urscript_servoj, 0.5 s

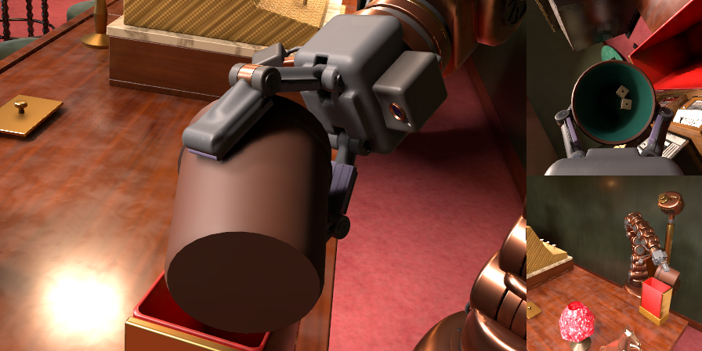R joints -49 -5 9 29 -16 6 -77, 389 386 292, 48 74 -47, -47 -23 -85, 82. Torso joints 580. Camera 355 679 470, 8 -88 -47, -98 -15 11
servoj([-0.8497, -0.0882, 0.1604, 0.5036, -0.2826, 0.1088, -1.3362])
rq_move(36)
set_torso([0.580])

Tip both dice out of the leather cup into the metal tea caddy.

servoj([-0.7772, -0.0844, 0.2442, 0.5619, -0.2688, -0.0437, -1.3034])
rq_move(82)
